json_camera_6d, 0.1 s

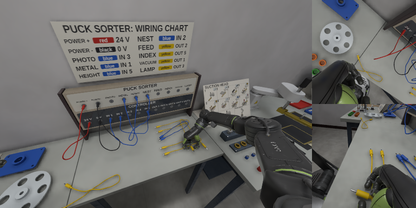R 213 273 662, 5 100 8, -100 5 -8, 14, tips 17 27 107, 17 68 107, 6 44 74, -9 40 66, -21 39 59. L -381 146 276, 85 27 46, 53 -53 -66, 14, tips 17 -26 106, 17 -68 108, 7 -44 74, -10 -40 66, -21 -39 59. Base. Head -17 36. Camera 607, 0 -81 -59
{"right": {"position": [0.213, 0.273, 0.662], "rotation": [0.080, 0.072, -0.994, -0.996, 0.051, -0.077], "gripper": 0.014, "thumb": [0.017, 0.027, 0.107], "index": [0.017, 0.068, 0.107], "middle": [0.006, 0.044, 0.074], "ring": [-0.009, 0.040, 0.066], "little": [-0.021, 0.039, 0.059]}, "left": {"position": [-0.381, 0.146, 0.276], "rotation": [-0.063, -0.805, 0.590, 0.530, -0.528, -0.663], "gripper": 0.014, "thumb": [0.017, -0.026, 0.106], "index": [0.017, -0.068, 0.108], "middle": [0.007, -0.044, 0.074], "ring": [-0.010, -0.040, 0.066], "little": [-0.021, -0.039, 0.059]}, "base": [0.000, 0.000, 0.000], "head": [-0.297, 0.627]}

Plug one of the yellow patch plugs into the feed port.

{"right": {"position": [0.214, 0.275, 0.662], "rotation": [0.080, 0.064, -0.995, -0.996, 0.055, -0.077], "gripper": 0.012, "thumb": [0.017, 0.029, 0.107], "index": [0.017, 0.065, 0.107], "middle": [0.007, 0.043, 0.074], "ring": [-0.009, 0.040, 0.067], "little": [-0.021, 0.040, 0.059]}, "left": {"position": [-0.381, 0.146, 0.276], "rotation": [-0.063, -0.805, 0.590, 0.530, -0.528, -0.663], "gripper": 0.014, "thumb": [0.017, -0.026, 0.106], "index": [0.017, -0.068, 0.108], "middle": [0.007, -0.044, 0.074], "ring": [-0.010, -0.040, 0.065], "little": [-0.021, -0.039, 0.059]}, "base": [0.000, 0.000, 0.000], "head": [-0.297, 0.627]}
